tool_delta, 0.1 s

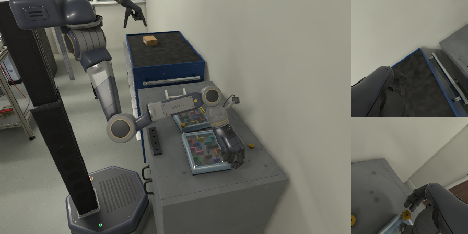R 191 592 544, -1 100 0, 59 0 -81, 30, tips 15 24 124, 24 69 125, 6 70 126, -10 40 66, -21 39 60. L -222 341 1308, 0 100 0, -94 0 -33, 71, tips 15 12 123, 15 -104 124, 6 -44 74, -10 -41 66, -21 -39 60. Base. Camera 643, 0 60 80, 100 0 0

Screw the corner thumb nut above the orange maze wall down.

R501499500500500457500t500501500i500500500m500500500r500500500l500500500 L500499500500500500499t500500501i500498500m500500500r500500500l500500500 B500500500
